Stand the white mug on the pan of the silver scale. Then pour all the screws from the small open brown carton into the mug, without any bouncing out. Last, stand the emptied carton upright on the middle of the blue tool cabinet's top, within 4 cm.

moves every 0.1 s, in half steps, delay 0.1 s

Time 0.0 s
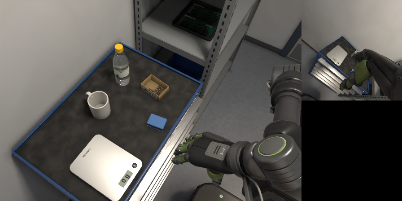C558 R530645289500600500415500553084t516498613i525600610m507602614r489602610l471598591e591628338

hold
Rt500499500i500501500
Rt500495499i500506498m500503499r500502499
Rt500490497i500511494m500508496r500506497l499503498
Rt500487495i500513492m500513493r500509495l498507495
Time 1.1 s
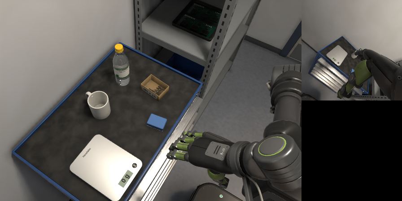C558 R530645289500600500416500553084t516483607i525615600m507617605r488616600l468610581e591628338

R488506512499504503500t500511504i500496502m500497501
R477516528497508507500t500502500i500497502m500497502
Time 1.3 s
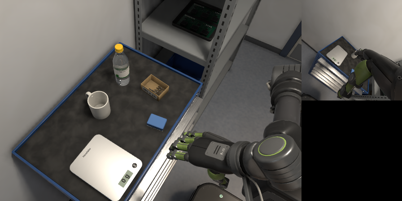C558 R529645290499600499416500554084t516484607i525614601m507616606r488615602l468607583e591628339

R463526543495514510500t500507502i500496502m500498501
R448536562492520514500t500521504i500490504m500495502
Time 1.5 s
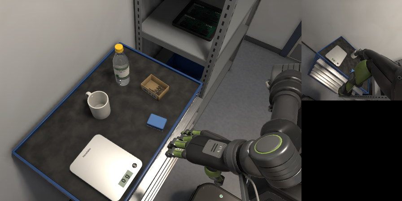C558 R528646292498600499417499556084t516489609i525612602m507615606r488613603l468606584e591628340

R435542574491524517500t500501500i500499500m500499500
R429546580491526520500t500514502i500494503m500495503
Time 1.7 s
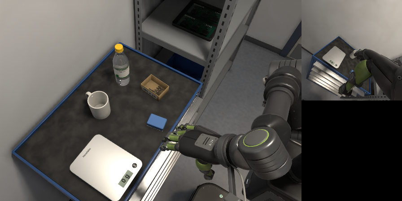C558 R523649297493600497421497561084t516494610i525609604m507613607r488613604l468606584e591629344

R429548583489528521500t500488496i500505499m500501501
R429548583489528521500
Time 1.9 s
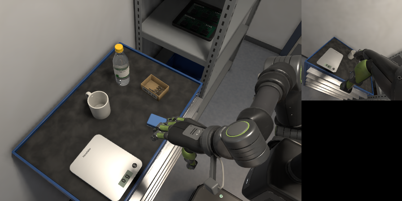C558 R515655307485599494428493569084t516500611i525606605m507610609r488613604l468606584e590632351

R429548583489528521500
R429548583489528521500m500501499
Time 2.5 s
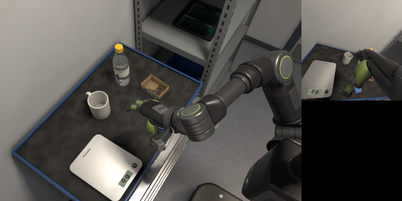C558 R495668329466594491449490586084t516488608i525611604m507612608r488613604l468606584e587638358

R429548583489528521500
R429548580492528521500
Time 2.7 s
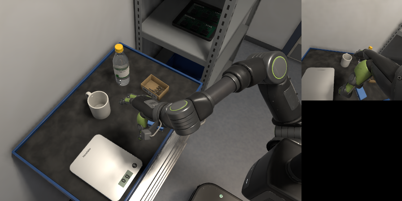C558 R488672336459591491458490590084t516488608i525611604m507612608r488613604l468606584e584641360

R428546578492528521500
R428546578490528522500
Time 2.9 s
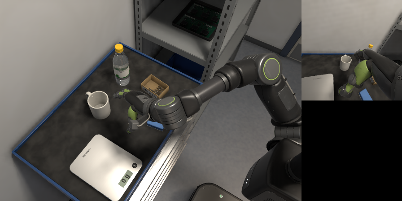C558 R481677345452587492467491594084t516488608i525611604m507612608r488613604l468606584e581644361

R428546578490528522500
R429548580490528522500
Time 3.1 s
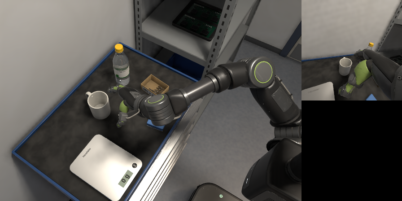C558 R474682352446584494476492597084t516488608i525611604m507612608r488613604l468606584e578647361

R428546578492528521500
R432544574491526520500
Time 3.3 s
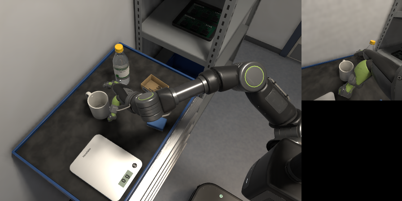C558 R467686360440580496486494599084t516488608i525611604m507612608r488613604l468606584e574652360

R441536564493522519500
R456528547495518515500
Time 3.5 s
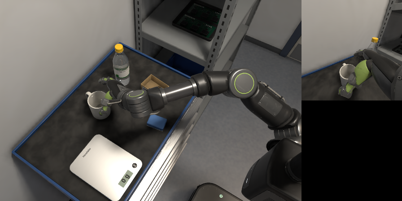C558 R460691368435576499495497600084t516488608i525611604m507612608r488613604l468606584e569658357

R470516532497514511500
R484506517
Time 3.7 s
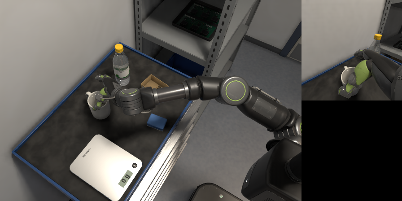C558 R454695374431572502502499600084t516488608i525611604m507612608r488613604l468606584e564665353

R494500506499504503500
hold
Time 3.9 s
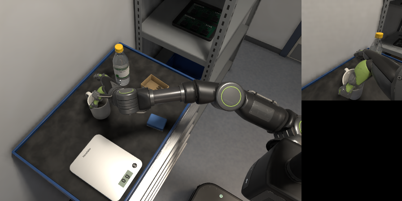C558 R453695376430571503504500600084t516488608i525611604m507612608r488613604l468606584e563666352

hold
hold
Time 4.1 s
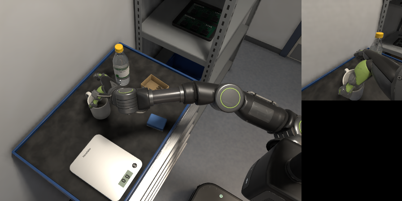C558 R453695376430571503505500600084t516488608i525611604m507612608r488613604l468606584e562666352

hold
R502498496
R504496495
R502496496
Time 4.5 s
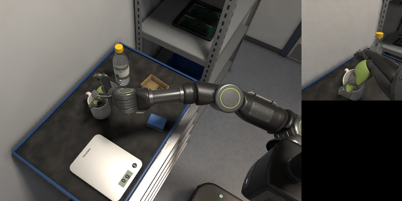C558 R453695376430571503505500600084t516488608i525611604m507612608r488613604l468606584e563666352

hold
hold
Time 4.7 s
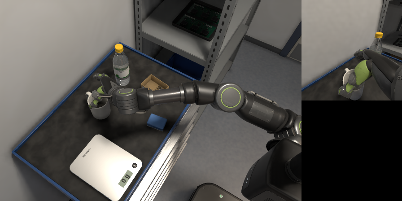C558 R453695376429571503505500600084t516488608i525611604m507612608r488613604l468606584e563666352

hold
R503512498t500503502i500494503m500498502r500494503l501498503
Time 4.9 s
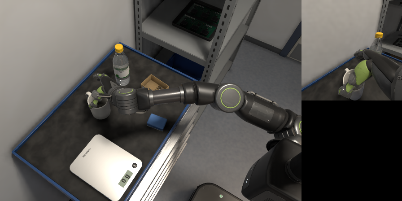C558 R453695376430571503505500600084t516488608i525611604m507612608r488613604l468606584e563666352

R503528498t500509505i500489506m500492505r500489506l502493506
R502552499t500511505i500487506m500489506r500487507l502490508
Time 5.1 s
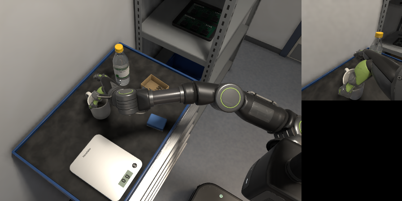C558 R453697375430571503505500600084t516489609i525608605m507612609r489610605l469606585e563666352

R500564500t500506503i500488505m500488504r500489505l502490506
R502566499t500501500i500489503m500488502r500489502l502491505
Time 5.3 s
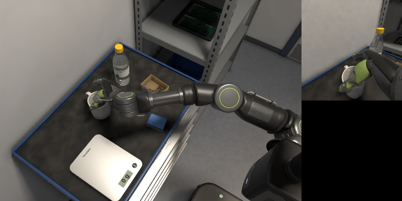C558 R453704376430571503505500600084t516497612i525598610m507602613r489601610l470598591e562669353

R502558499i500493502m500490501r500491501l501493504
R503544498t500503501r500495500l500497502
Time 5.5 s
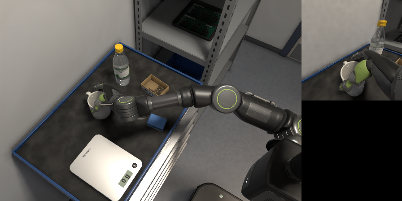C558 R453710376430571503505500600082t516496612i525593612m507595614r489593611l471593593e562671353

R502530499t500509501i500503499m500495500r500497500l500497501
Rt500508501i499504499m500498500r500501500l500499500
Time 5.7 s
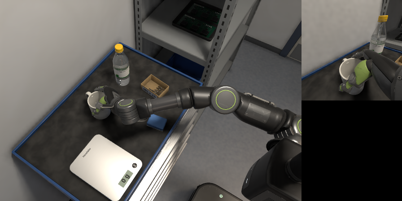C558 R453712376429570504505499600082t516496612i527595611m507592614r489592611l471591594e562672353

R501516497t500526501i498493501m500494500
R500508500t501540497i498479503m500490500l500501500
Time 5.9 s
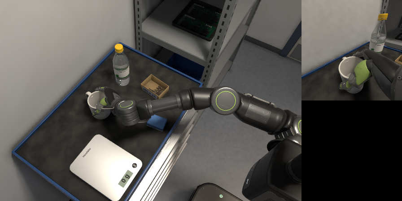C558 R453713375429571504505500600080t517499613i526599610m507592614r489592611l471590594e562672353

Rt501542495i498475503m500488500l500501500
Rt502544494i498474503m499482499r500499500
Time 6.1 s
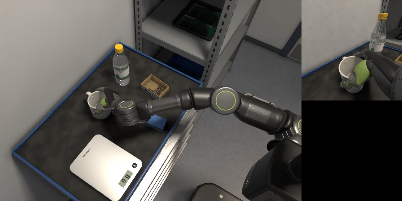C558 R453713375429571504505500600074t517503613i526596611m507591614r489593611l471591594e562672353

Rt502545493i498473502m499482498r500494500l501495502
hold
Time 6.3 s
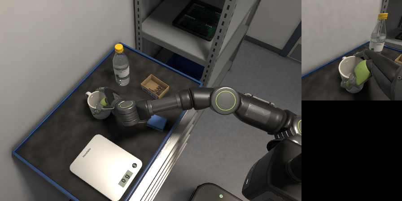C558 R453713375429571504505500600074t516503613i525596611m507590614r489592611l471591594e562672353

Ri498474502
Rt503546493r500494500
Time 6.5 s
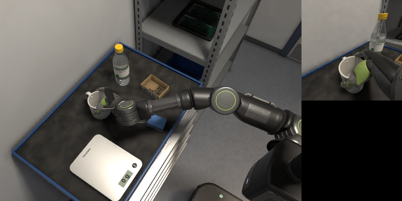C558 R453713376429570504505500600073t516503613i525594611m507590614r488588611l472587596e562672353

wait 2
Ri499474502r500494500
R500500500
R500490500
R499474498i499476502r500493501
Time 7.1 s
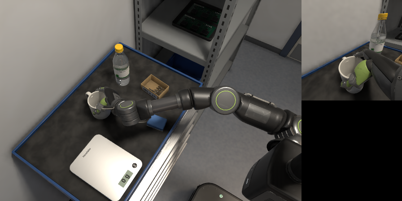C558 R453713376429571504505500600073t516503613i525595611m507589614r488588611l472587596e562672354

R500454500
R503440498i499473502
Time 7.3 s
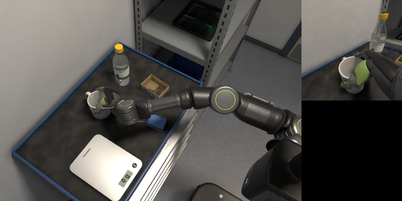C558 R453712376430571503505500600073t515503613i525595611m506590614r488588611l472587596e562672353

R505440497r501494500
R503452498
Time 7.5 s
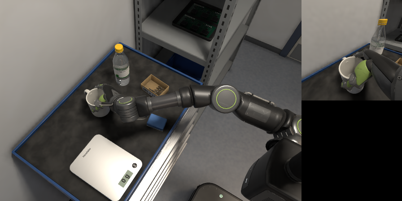C558 R453707376430571503505500600073t515503613i525594611m506590614r488588611l472587596e562670353

R502466499i498475502r501495500
hold
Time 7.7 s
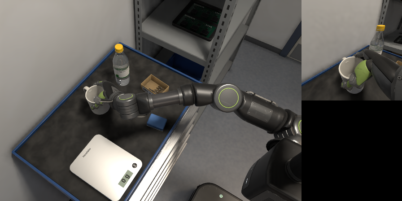C558 R453702376429571503505500600073t514503613i526595611m506589614r488588611l472587596e563668353

Rr500494500
hold
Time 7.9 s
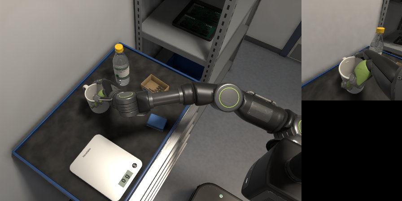C558 R453700376430571503505500600073t514503613i525595611m506589614r488588611l472587596e563667353

hold
R503496486500498500500t506546493i499474502r501493501
R507496473500494500500
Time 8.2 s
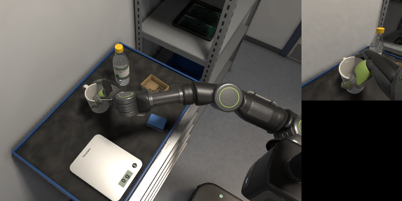C558 R453700376430571503505500600073t514503613i525595611m506589614r488588611l472587596e563667353

R508496448500490500500
R510496428500488500500i499473502r500495500
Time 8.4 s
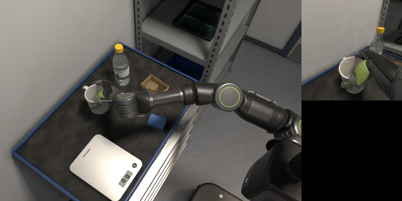C558 R453700373430571502502500600073t515503613i525595611m506589614r488588611l472587596e564665354

R512500404500484500500
R514500391500480500500
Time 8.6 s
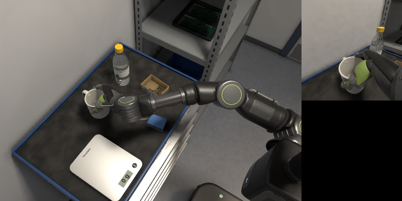C558 R454700368430571500499500600073t515503613i525595611m506589614r488588611l472587596e564664354

R517500385500480500500t505547493i498475502r501494500
R517498385500480500500
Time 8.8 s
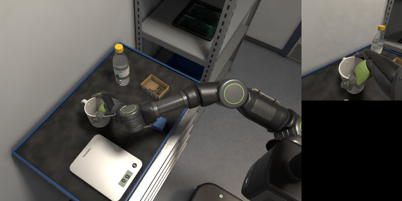C558 R455701355430571494492500600074t515502613i525595611m506589614r488588611l472587596e565661353

R515500386500480500500
R513502387500478500500
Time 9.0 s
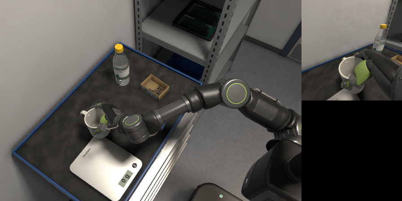C558 R456701347430571491487500599073t515502613i525595611m506589614r488588611l472587596e565660352

R515504393500480500500
R514508403500482500500
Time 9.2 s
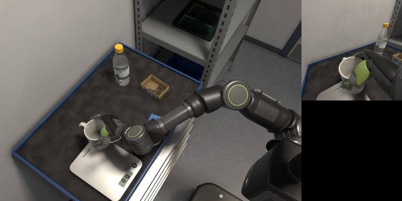C558 R458701333431571485478500598073t515502613i525595611m506589614r488588611l472587596e564658348

R511516426499488498500
R507522446500490500500
